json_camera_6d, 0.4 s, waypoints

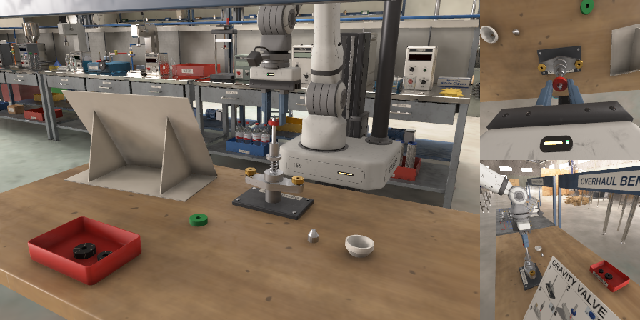R 82 -97 926, 1 95 31, -86 -15 49, 29. Base. Camera 420, -1 -95 -31
{"arm": {"position": [0.082, -0.097, 0.926], "rotation": [-0.513, 0.274, -0.814, -0.859, -0.152, 0.490], "gripper": 0.029}, "base": [0.000, 0.000, 0.000]}

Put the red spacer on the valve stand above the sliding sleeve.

{"arm": {"position": [0.082, -0.095, 0.927], "rotation": [-0.513, 0.274, -0.814, -0.859, -0.151, 0.490], "gripper": 0.026}, "base": [0.000, 0.000, 0.000]}
